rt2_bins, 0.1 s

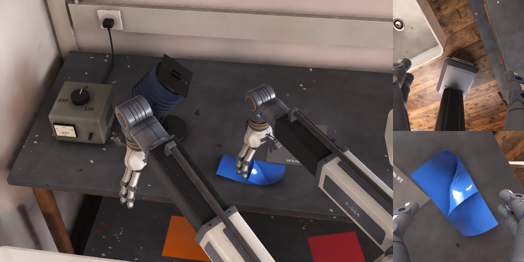R 620 -177 75, -1 3 -100, -14 99 3, 115, tips 0 -67 145, 12 65 146, -12 65 147. L 615 189 259, 0 0 -100, 28 -96 0, 126, tips 0 75 145, 12 -74 147, -12 -74 147. Camera -282 581 1453, 59 -36 -73, -57 -82 -6

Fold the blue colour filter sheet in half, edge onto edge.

0 127 128 128 129 127 120 22 128 128 128 128 128 128 128 128 128 128 128 128 128 128 128 0 128 128 128 128 128 128 128 128 128
